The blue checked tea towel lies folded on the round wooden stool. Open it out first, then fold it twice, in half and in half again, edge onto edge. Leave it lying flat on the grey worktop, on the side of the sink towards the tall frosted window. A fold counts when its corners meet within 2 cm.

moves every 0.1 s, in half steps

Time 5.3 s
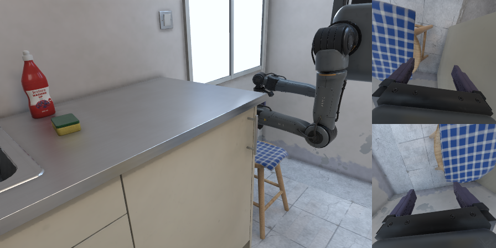C522 R604649635500600500430500429094e682608590 L563663549500600500430500429094e625616484

hold
R500496500 L500496500
R500484500e500484500 L500484500e500484500
R500470500e500468500 L500470500e500466500
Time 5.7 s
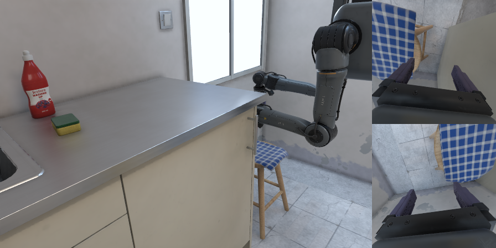C522 R604646635500600500430500429094e682607590 L563660549500600500430500429094e625614484

R500458500e500458500 L499458501e500458500
R500450500e499458501 L500448500e499458501
R500450500e499458501 L500450500e500458500
R500456500e499458501 L500456500e500460500
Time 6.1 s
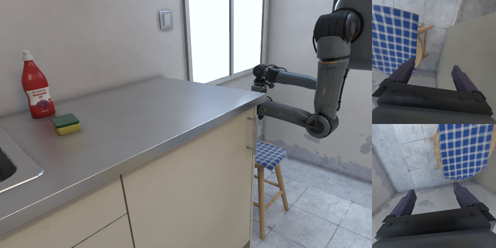C522 R604636635500600500430500429094e682598590 L563650549500600500430500429094e625605484

R500460500e500460500 L500460500e500460500
R500460500e500460500 L500460500e500460500
R500462500e500460500 L500462500e500460500
R500462500e500460500 L500462500e500460500
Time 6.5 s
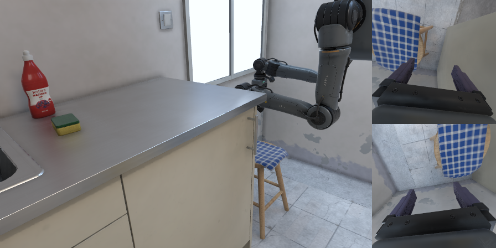C522 R604627635500600500430500429094e682589591 L563641549500600500430500429094e625596484

R500464500e500460500 L500464500e500460500
R500470500e501460499 L500470500e500460500
R500484500e501472499 L500484500e500472500
hold
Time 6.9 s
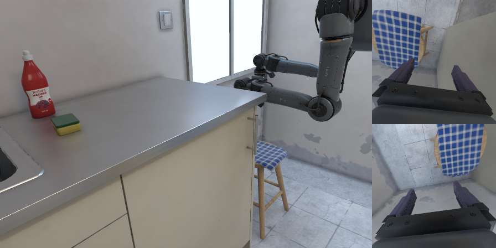C522 R604622635500600500430500429094e682581590 L562635549500600500430500429094e625588484

hold
hold
hold
R501500499500498500496 L501500501
R516512485500494500500 L513508502500494500500
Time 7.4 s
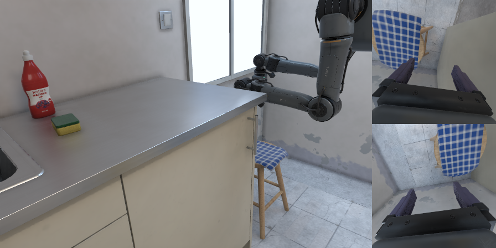C522 R604622635500600500430500428094e682581590 L563636549500600500430500429094e625588484

R533526468500486500489 L527518505500486500496
R549540450500478500500 L541530505500478500500
R559550440500474500489 L551538506500472500493
R563552436500472500500 L554540509500472500504
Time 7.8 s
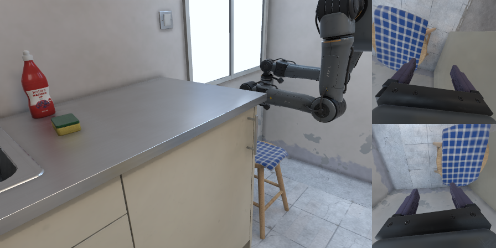C522 R614630625500600500442500419076e693586582 L571642550500600500442500418087e627588480

R564552434500470500492 L555540511500472500497
R563554436500470500500 L555540511500470500500
R566556436500472500493 L554540509500470500494
R564554434500472500500 L554540509501472499504
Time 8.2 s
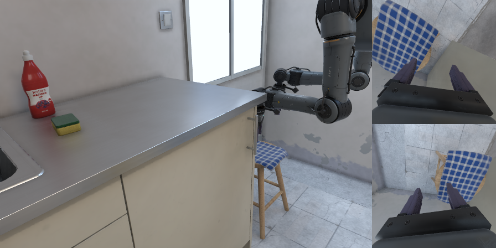C522 R628642610500600501462500408061e711588572 L583651552500600500462500407081e629588476

R564554434499470499493 L554540509501472499500
R563554436499470499500 L555540511500472500500
R563552436499472501493 L554540512500470500495
R562550437499472501500 L552540511500472500500
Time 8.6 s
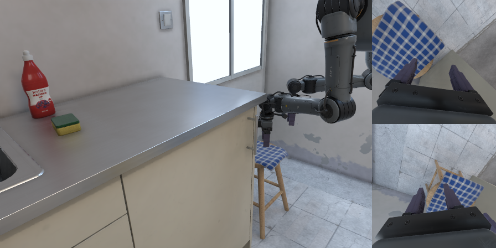C522 R642654596500600500484500401047e727586567 L595660555500600500484500401081e633587476

R559550440500474500497 L551536509500474500494
R546538455500480500500 L538528508501480501504
R530526471500486500500 L524518507501486501500
R513512485 L508508503
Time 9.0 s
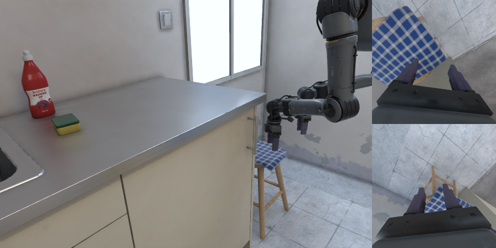C522 R653662585500600500500500400044e738584569 L604666556500600500500500400075e636587477

hold
L499500499
hold
R500500500
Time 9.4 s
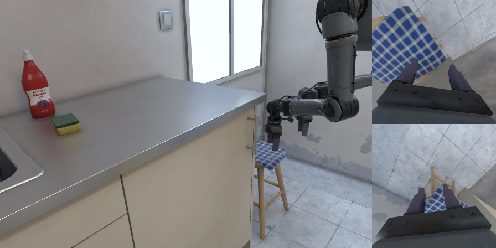C522 R653663585500600500500500400044e739583569 L604667556500600500500500400075e636587477

B502496505
B506488513
B510480523
B514473532
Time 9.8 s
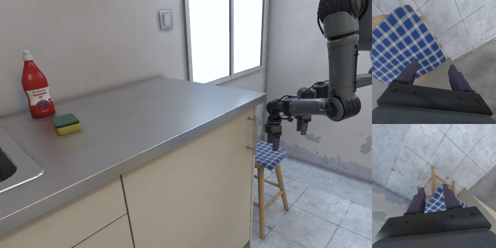C522 R652663588500600500504500400044e739583577 L604667558500600500504500400075e640587481

R503500509500498500500 B518465540
R500500503 B522459547
B525454554
B528449559
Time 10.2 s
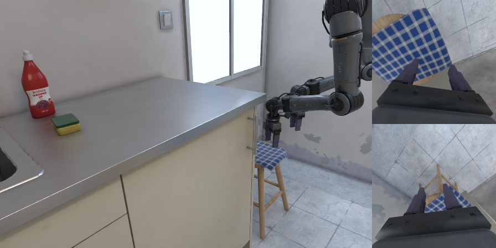C522 R648663604500600500519500402044e735583605 L605667567500600500518500402075e651587495

B530446563
B532444567
B533442569
B533441570
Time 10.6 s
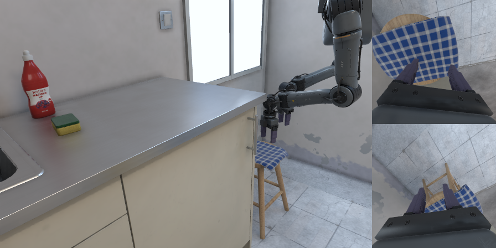C522 R638663625500600500539500408044e723583643 L603667580500600500538500408075e663587519

B533442569
B532443567
B530446564
B528449559
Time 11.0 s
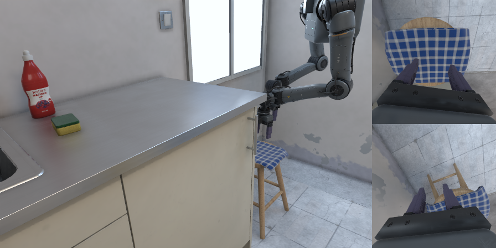C522 R624663644500600500557500418044e703583679 L599667592500600500556500417075e670587545

B525454554
B522460548
B519466540
B514473531
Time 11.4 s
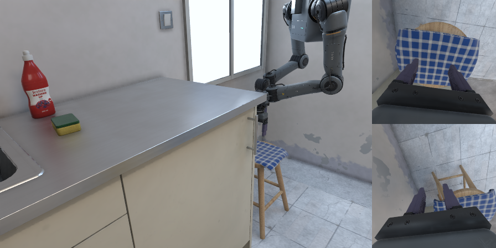C522 R611663655500600500569500427044e685583701 L594667601500600500568500427075e672587564

B510480523
B506488514
hold
hold
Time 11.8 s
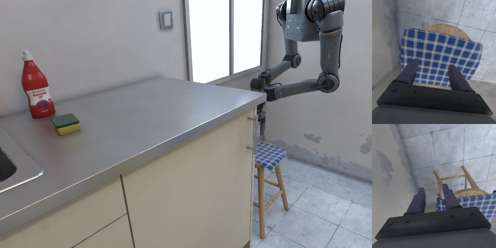C522 R607663658500600500572500431044e678583708 L592667603500600500572500430075e672587570

hold
hold
hold
hold
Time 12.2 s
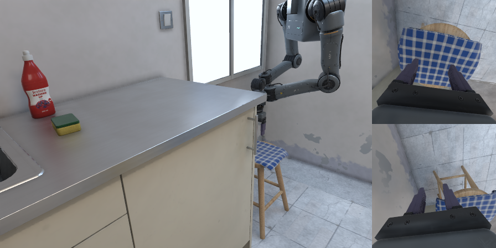C522 R607663657500600500572500430044e678583708 L593667602500600500571500430075e672587570

hold
hold
L500500500
hold
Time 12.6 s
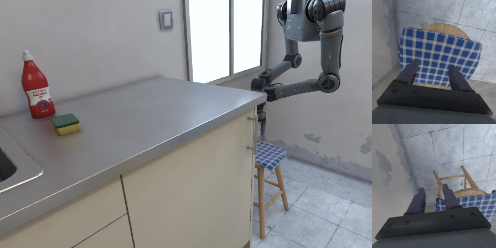C522 R607663657500600500572500430044e678583708 L593667602500600500571500430075e672587570

L499504499
L493518490
L485536481
L478550477
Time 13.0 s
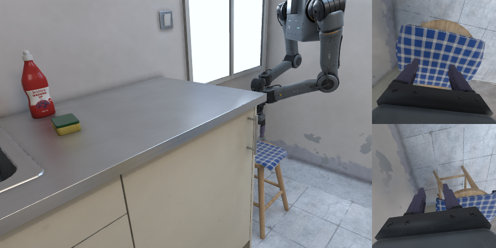C522 R607663657500600500572500431044e678583708 L591671600500600500572500430075e671587572

L476558476
L485556481
L492548489
L497540494
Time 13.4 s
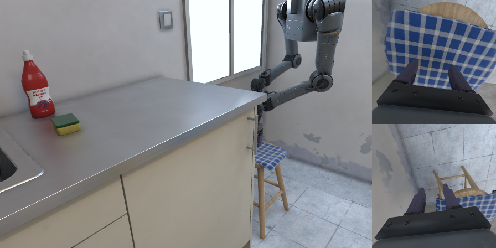C522 R607663657500600500572500430044e678583708 L587683596500600500571500430075e665587577

L499532499500500500500
L500516500
hold
L501500499
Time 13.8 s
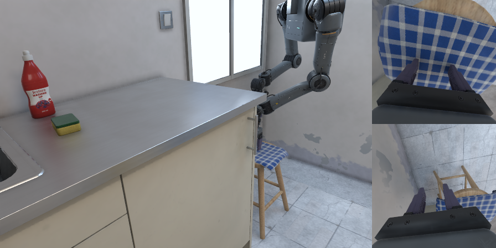C522 R607663657500600500572500430044e678583708 L587687596500600500571500430075e663587578

hold
hold
L500502500
hold
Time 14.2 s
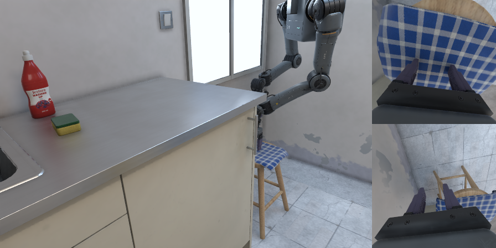C522 R607663657500600500572500430044e678583708 L587688596500600500571500430075e663587578

L500502500
hold
L500502500
L500502500
L500502500
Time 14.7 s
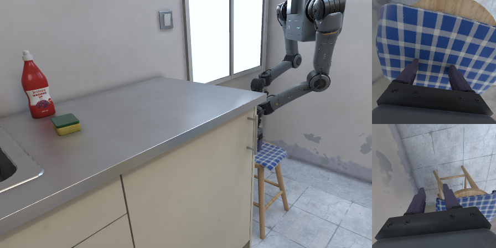C522 R607663657500600500572500430044e678583708 L587688596500600500571500430075e663587578

L499502501
hold
hold
hold
hold
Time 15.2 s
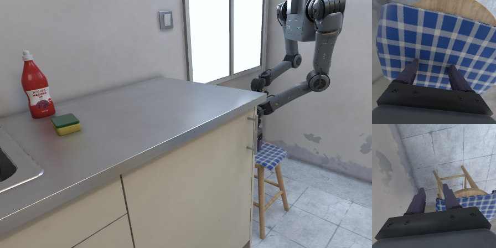C522 R607663657500600500572500430044e678583708 L587688596500600500571500430075e662587578

L500504500
L500506500
L500504500
L500504500
L500506500
hold
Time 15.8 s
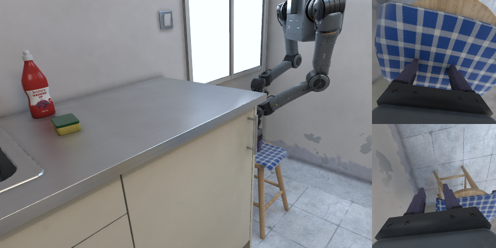C522 R607663657500600500572500430044e678583708 L587689596500600500571500430075e662587579

hold
hold
L509504480
L517504461
L525504448
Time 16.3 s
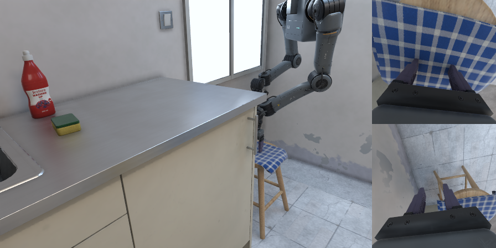C522 R607663658500600500572500430044e678583708 L589689591500600500571500430075e664587577

L528502445
L522488459
L514472480500500500490
L504468518500500500493
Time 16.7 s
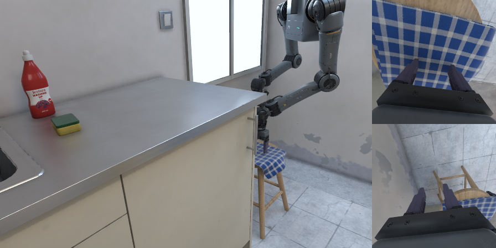C522 R607663657500600500572500430044e678583708 L593685585500600500571500430075e671587574

L496472557500500500483
L496480582
L496486590500500500473
L497488589
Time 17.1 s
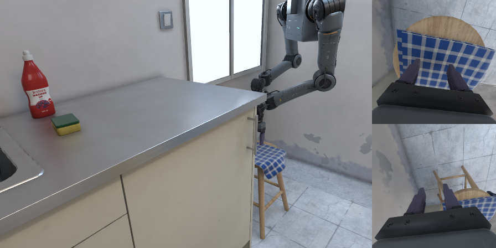C522 R607663657500600500572500430044e678583708 L592681600500600500571500430068e669587577

L496488585500500500476
L496492568
L498494547
L500496523
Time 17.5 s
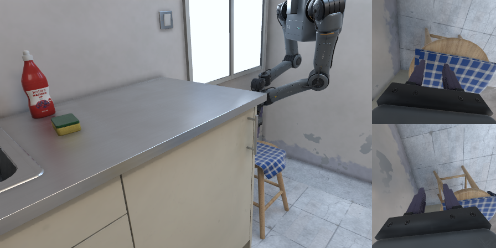C522 R607663658500600500572500430044e678583708 L591679616500600500571500430044e665587581

hold
hold
hold
hold
hold
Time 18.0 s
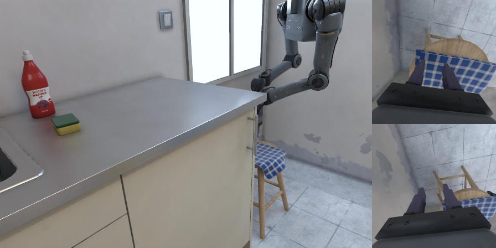C522 R607663657500600500572500430044e678583708 L592679616500600500571500430044e665587582

hold
L503520506499502499500
L504538510499504499500
L500540508
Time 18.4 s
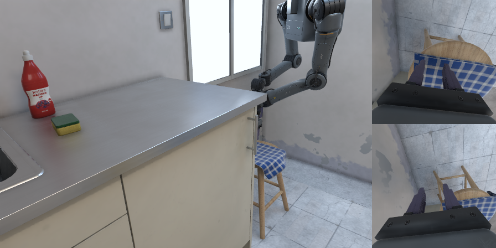C522 R607663657500600500572500430044e678583708 L592685617500600500570499429044e663586584

L500534503
L500520500
hold
hold
hold
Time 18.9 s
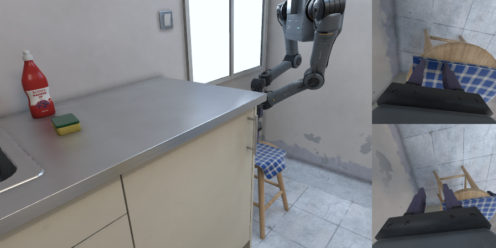C522 R607663657500600500572500430044e678583708 L592688617500600500570500429044e660586585

L500502500
L500504500
L500506500
L500506500
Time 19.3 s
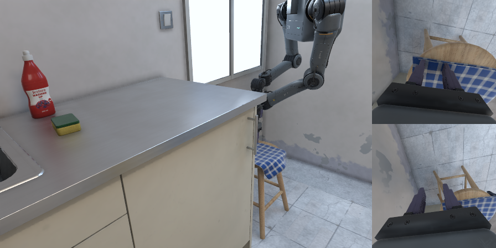C522 R607663657500600500572500430044e678583708 L592689617500600500570500429044e660586586

hold
L501506499
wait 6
L500504500500500500490
L500504500500500500490
L501506499500500500490
hold
